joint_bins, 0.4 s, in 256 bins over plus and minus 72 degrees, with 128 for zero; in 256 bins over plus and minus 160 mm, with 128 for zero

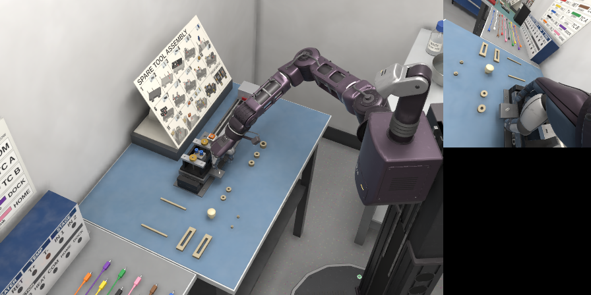R joints 66 68 -91 101 66 -33 15, 494 -267 951, 0 0 -100, 89 45 0, 25, tips 12 13 104, 13 65 105, 6 36 62, -8 34 53, -18 33 49. Torso joints 776. Base. Camera 531 916 2391, -2 -66 -75, -100 5 -2

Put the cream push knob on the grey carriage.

115 100 140 128 80 96 192 81 128 128 128 128 128 128 128 128 128 128 128 129 128 128 129 128 128 128 128
